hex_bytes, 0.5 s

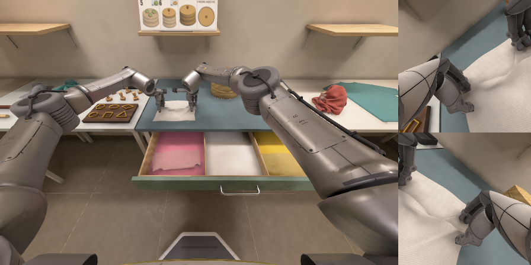R -49 481 698, 0 100 2, 0 -2 100, 36, tips 12 9 134, 25 62 135, 6 61 135, -11 62 131. L -232 480 689, 0 100 3, 0 3 -100, 36, tips 12 -9 134, 25 -61 135, 6 -61 135, -11 -62 131. Base. Head 0 46. Camera 1305, 0 72 69, 100 0 0

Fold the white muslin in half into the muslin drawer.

84A7F6880800800800A6A80080080080080080080080080080080080081880A87D800800800A6E800800800800800800800800800800800800800800800800800
